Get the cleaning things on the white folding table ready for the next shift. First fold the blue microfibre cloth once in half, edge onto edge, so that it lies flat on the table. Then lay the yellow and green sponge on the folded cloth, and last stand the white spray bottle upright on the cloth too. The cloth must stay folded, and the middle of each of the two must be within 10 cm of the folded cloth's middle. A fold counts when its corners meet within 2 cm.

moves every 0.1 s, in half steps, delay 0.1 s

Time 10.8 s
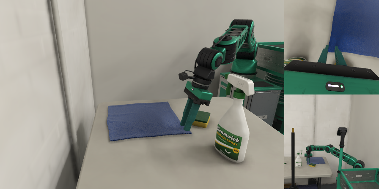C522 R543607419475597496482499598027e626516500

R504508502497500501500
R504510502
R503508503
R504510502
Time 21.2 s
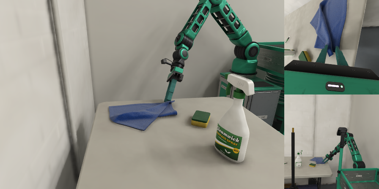C522 R534606485470575441485558580033e607472570

hold
hold
hold
hold
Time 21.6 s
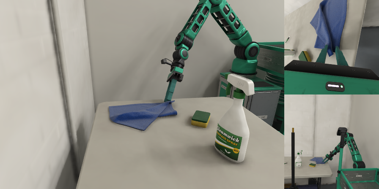C522 R534606485470575441485558580033e607472570

hold
hold
hold
hold
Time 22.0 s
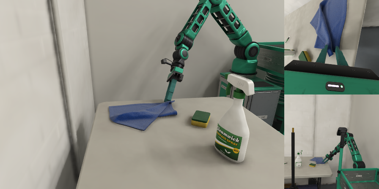C522 R534606485470575441485558580033e607472570

hold
hold
hold
hold
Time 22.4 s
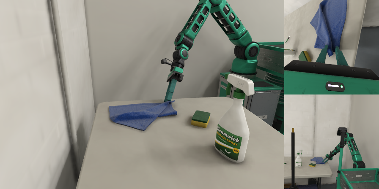C522 R534606485470575441485558580033e607472570

hold
hold
R504496502
R501490509
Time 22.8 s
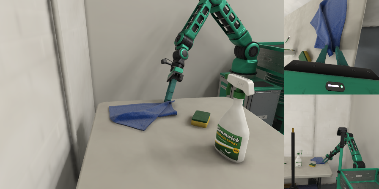C522 R534606485470575441485558580033e607472570

R498482519
R496468529
R496454531
R496436516
